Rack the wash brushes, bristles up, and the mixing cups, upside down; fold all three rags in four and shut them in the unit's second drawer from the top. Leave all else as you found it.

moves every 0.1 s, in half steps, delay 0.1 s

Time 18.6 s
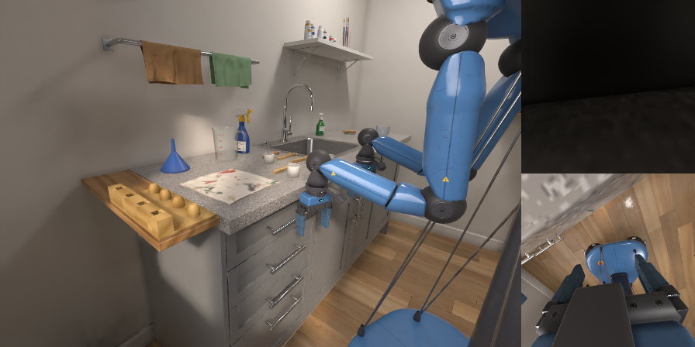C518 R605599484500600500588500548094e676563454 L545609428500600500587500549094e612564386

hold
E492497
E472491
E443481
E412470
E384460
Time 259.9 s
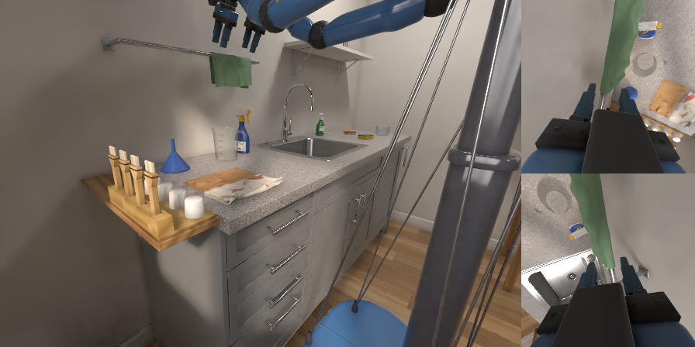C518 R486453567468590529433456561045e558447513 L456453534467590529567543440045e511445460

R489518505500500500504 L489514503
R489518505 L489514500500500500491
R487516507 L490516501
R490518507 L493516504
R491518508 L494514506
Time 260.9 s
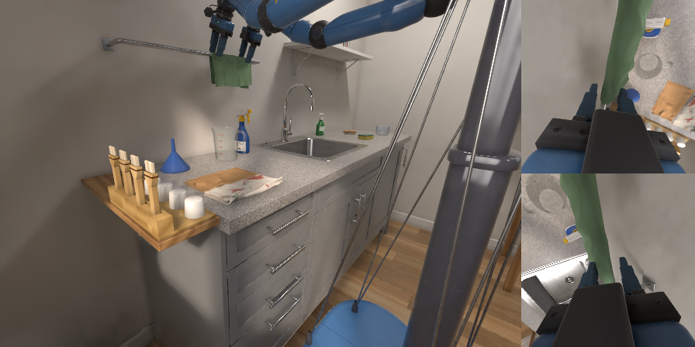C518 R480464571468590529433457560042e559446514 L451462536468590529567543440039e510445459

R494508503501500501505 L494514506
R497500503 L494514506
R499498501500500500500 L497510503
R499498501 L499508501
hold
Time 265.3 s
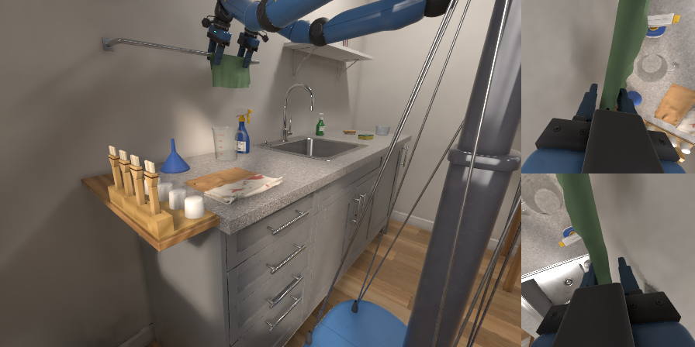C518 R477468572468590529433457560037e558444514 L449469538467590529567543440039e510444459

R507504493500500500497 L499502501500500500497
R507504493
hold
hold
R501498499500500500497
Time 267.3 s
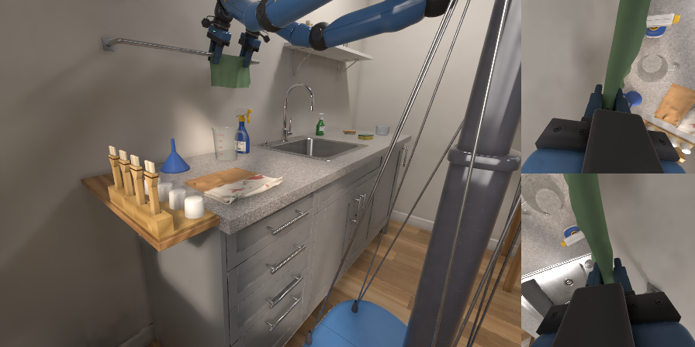C518 R479469571467590529433456560023e559448513 L449469539467590529567543440023e510444459

hold
hold
hold
hold
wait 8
L501500499
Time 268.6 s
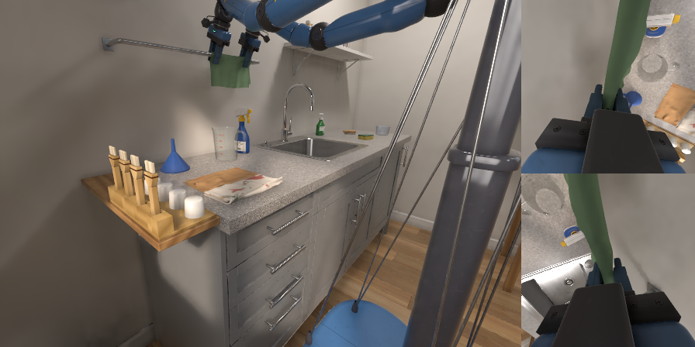C518 R479469571467590529433456560023e559448513 L449469539467590529567543440023e510444459

hold
hold
R500498500 L503498497
R501496499 L503496497
R503494497 L503494497
R504492496 L504492496
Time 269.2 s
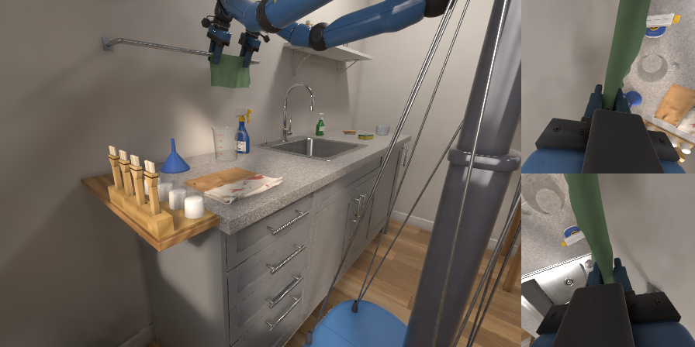C518 R479469571468590529433457561023e559448513 L449469539468590529567543440023e510445459

R504490496 L504490496
R504490496 L506488494
R504490496 L506488494
R504492496 L504492496500500500497
R503496497500500500497 L501496499
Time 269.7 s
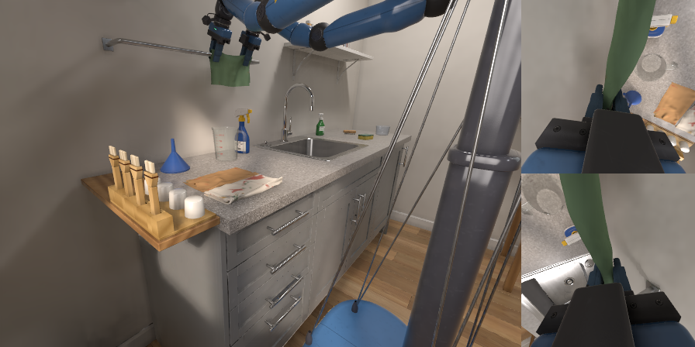C518 R479467571467590529433456560021e559448513 L449467538467590529567544440021e510445459

R501498499 L501498499
R503496497 L502496496500498500497
R503494497 L502494496
R503492497 L504492496
R503492497500500500497 L504490496
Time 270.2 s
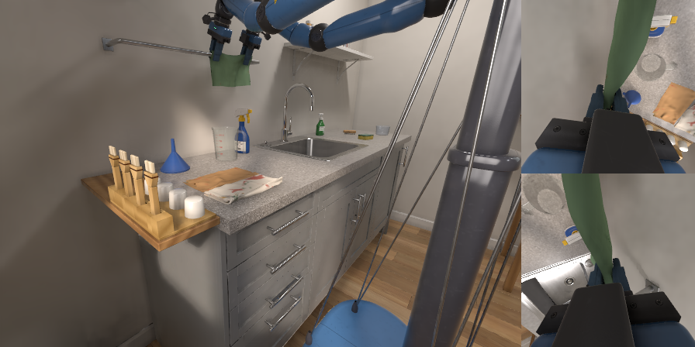C518 R480466570467590529433456560019e559449513 L450466537467590529568543440019e510445459

R503492497 L504490496
R503490497 L504490496
R504488496 L504490496
R504488496 L504490496
R504488496 L504488496
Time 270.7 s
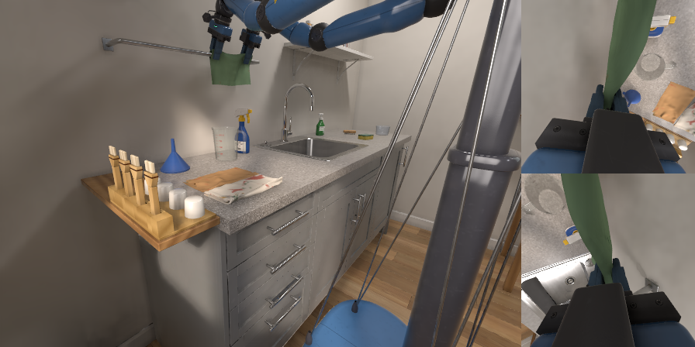C518 R480465570468590529433457561018e559448513 L450465537467590528568543440019e510445459

R503490494 L504490496
R502492496 L504492496
hold
hold
hold
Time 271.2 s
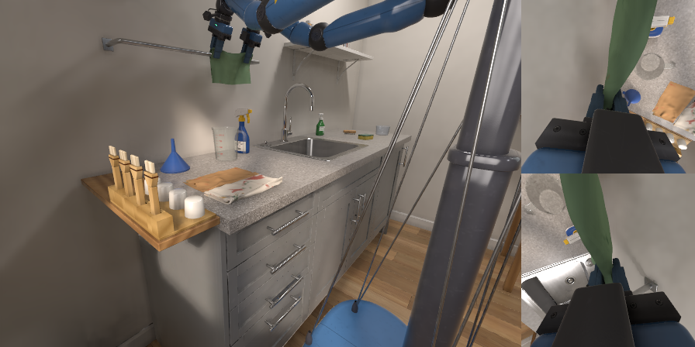C518 R480464570468590529433457561018e559448513 L450464537467590528567543440019e510445459

R503494497
R502492496 L503496497
L503494497
R503492497
R504492496 L504492496
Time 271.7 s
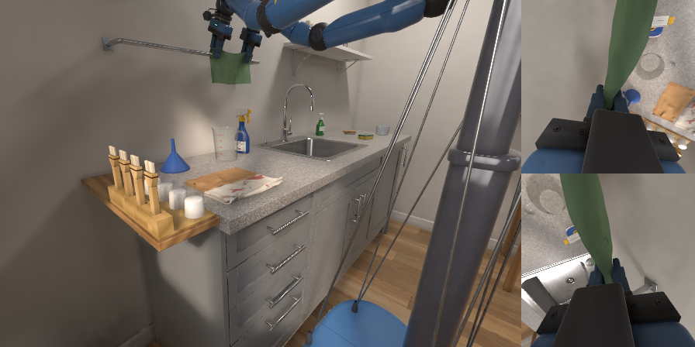C518 R480464570468590529433457561018e559448513 L450464537467590528568543440019e510445459

R503492497
R503492497 L504494496
hold
R503492497 L504494496
hold
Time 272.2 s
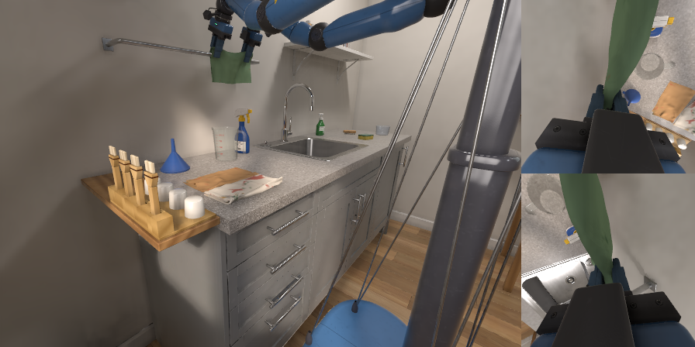C518 R481463569468590529433457561018e559448513 L451463536467590529567543440019e510445459

R503492497 L504494496
hold
L504492496
R503492497
hold
R504492499 L504492496
R504492499
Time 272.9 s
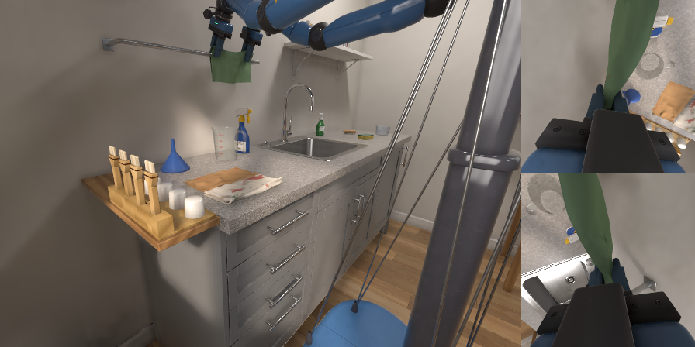C518 R481463569468590529433457561018e559448513 L451462536467590529567543440019e510445459

R503492497
L501498499500500500497
R500500500501498499497
hold
R500504500500500500500
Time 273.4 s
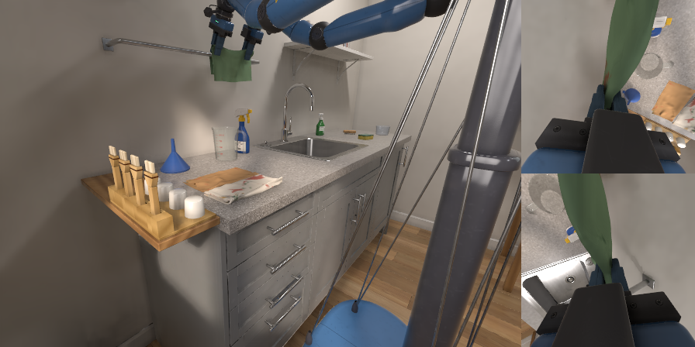C518 R481461569468590529433456560016e559448513 L451461536467590529567544440015e510445459

R499504501500500500497 L500504500500500500497
hold
L499506501499500499497
hold
hold
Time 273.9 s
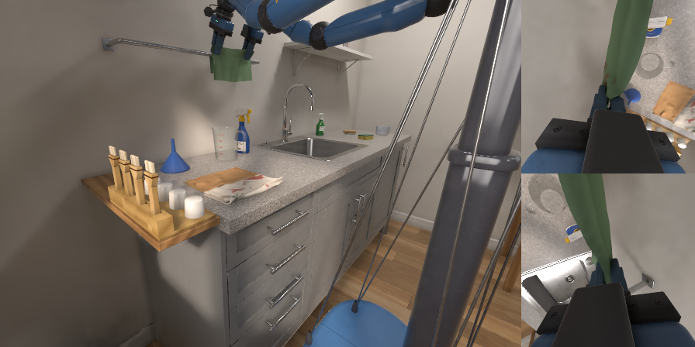C518 R482461569467590529433456560015e559448513 L452461536467590529567544440012e510445459

hold
hold
hold
hold
hold
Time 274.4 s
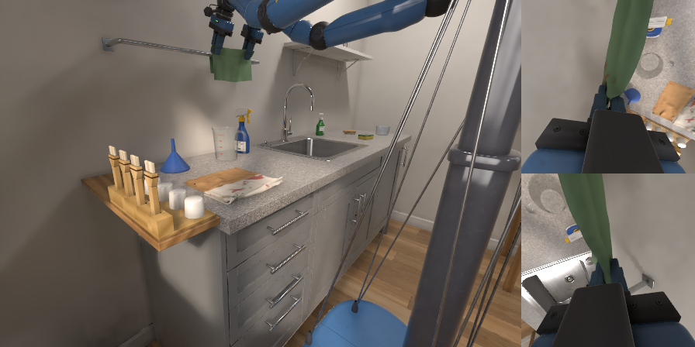C518 R482461569467590529433456560015e559448513 L452461536467590529567544440012e510445459

hold
hold
hold
hold
R499504501500500500493 L499506501499500499494
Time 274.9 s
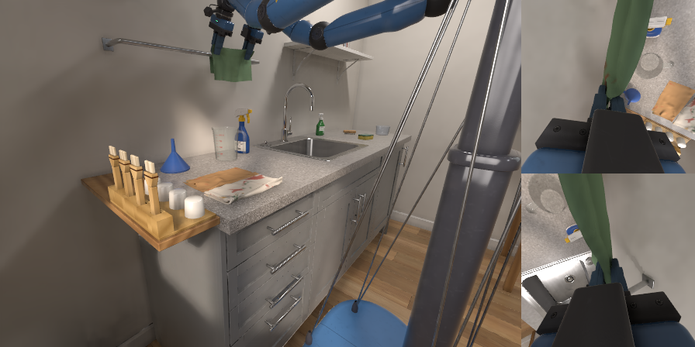C518 R482461569467590529433456560015e559448513 L452461536467590529567544440012e510445459

R499504501500500500493 L499506501500500500494
R499506501499500499493 L499506501500500500494
hold
hold
R497510503499500499495
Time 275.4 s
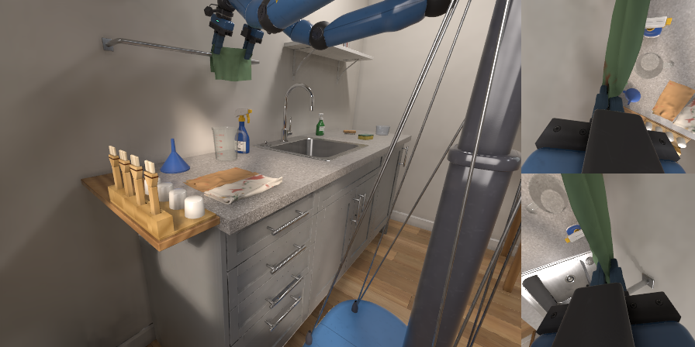C518 R482460569467590529433456560010e559448513 L452460536467590529567544440007e510445459

R497510503499500499495
R496512504
L497508503
hold
hold
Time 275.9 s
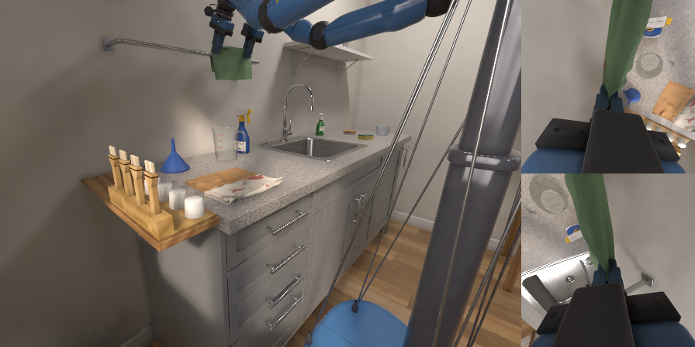C518 R482460568467590530433456560008e558447513 L452460535467590529567544441007e510446459

hold
hold
R499508501500500500500 L499502501
R500500500 L500496500500500500500
R504490496501500501500 L503484497503500503500
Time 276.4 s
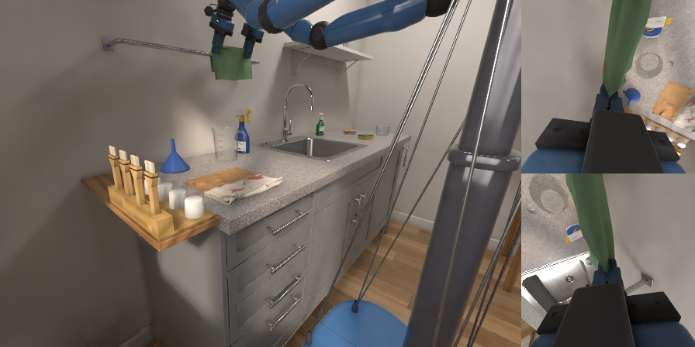C518 R482460568467590530433455560008e559448513 L452460535467590529567544440007e510446459

R510478493504500504500 L507474493503500503500
R514470489503500506500 L512468489504500504500
R515466486503500506500 L516466488504500504500
R516472485506500506500 L517470486506500506500
R516478485507500507500 L516476485506500506500
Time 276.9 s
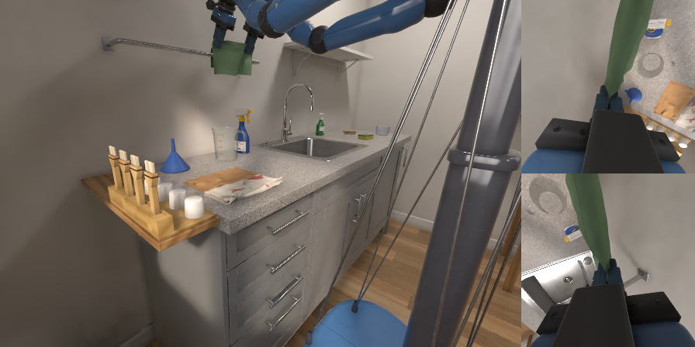C518 R484454566463587532435451558008e559452512 L455453533463587532565549442007e512449459

R517486483508502509500 L516484482507500507500
R520490481510502510500 L517488481510500510500
R525492477511500512500 L520494478511500512500
R528494474511500512500 L525496477511500514500
R528500474511500512500 L528500474510500513500
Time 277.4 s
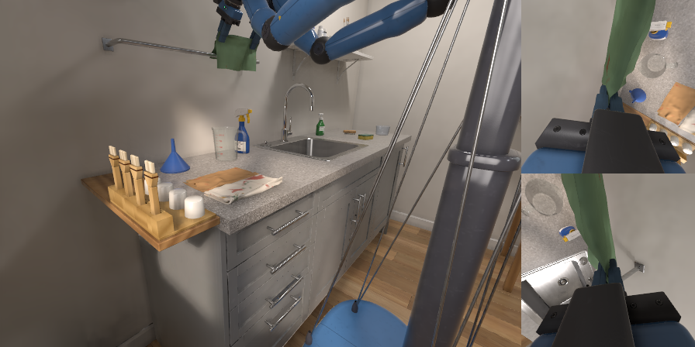C518 R490450562456581539440441554008e561462509 L459450529457581539561558446007e514459458

R527508477510500510500 L528506474510500510500
R526518478508500509500 L525516477508500509500
R522528479506500506500 L523528481506500506500
R520538481503500503500 L523536484503500503500
R520542481501500501500 L522542485501500501500
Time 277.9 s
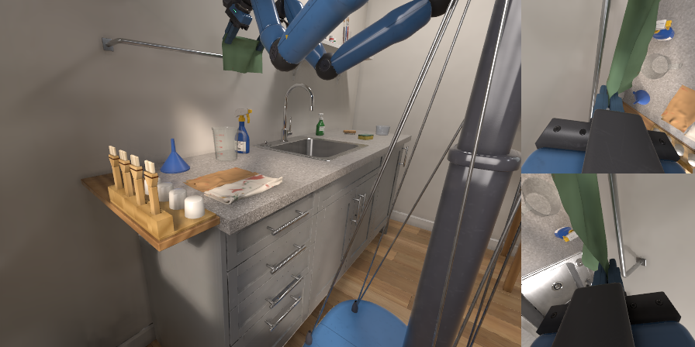C518 R497455554448572546447431549007e568479503 L467454522449573546554569452007e521477452

R520544481501500501500 L520544484501500501500
R520544481 L519546479
R519544482 L519544479
R517544481501500501500 L520544481501500501500
R517546481 L520544481
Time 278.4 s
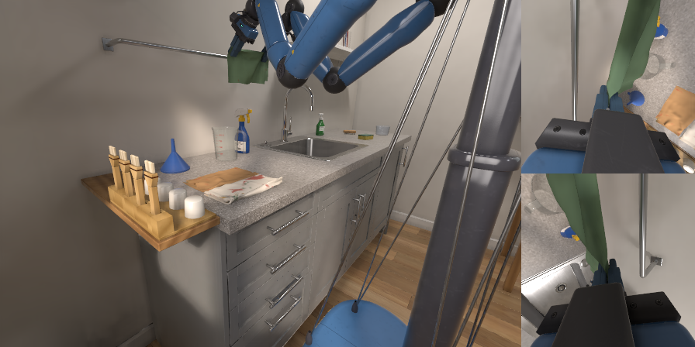C518 R502466550448571547447430548007e574489499 L472465517448572546554569452007e526486447

R519548482 L519546482
R520546481 L519546482
R522546479 L520544481
R520548481499500499500 L520544481
R519548482497500497500 L520544481499500499500
